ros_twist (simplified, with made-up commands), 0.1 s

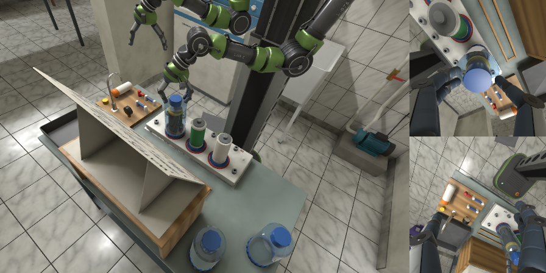R 319 -420 304, 0 0 -100, -61 79 0, 126, tips 0 -75 145, 12 74 146, -12 74 146. L 442 -143 232, -1 0 -100, 81 -59 0, 60, tips 0 39 145, 12 -38 147, -12 -38 147. Base. Camera 907 275 750, -57 -32 -76, -60 79 12

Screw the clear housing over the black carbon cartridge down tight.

right_twist: {linear: {x: 0.000, y: 0.000, z: 0.000}, angular: {x: 0.00, y: 0.00, z: 0.00}}
right_gripper: {position: 0.126}
right_thumb: {thumb_x: 0.000, thumb_y: 0.000, thumb_z: 0.000}
right_index: {index_x: 0.000, index_y: 0.000, index_z: 0.000}
right_middle: {middle_x: 0.000, middle_y: 0.000, middle_z: 0.000}
left_twist: {linear: {x: 0.000, y: 0.000, z: 0.000}, angular: {x: 0.00, y: 0.00, z: 0.61}}
left_gripper: {position: 0.061}
left_thumb: {thumb_x: 0.000, thumb_y: 0.000, thumb_z: 0.000}
left_index: {index_x: 0.000, index_y: 0.000, index_z: 0.000}
left_middle: {middle_x: 0.000, middle_y: 0.000, middle_z: 0.000}
cmd_vel: {linear: {x: 0.000, y: 0.000}, angular: {z: 0.00}}
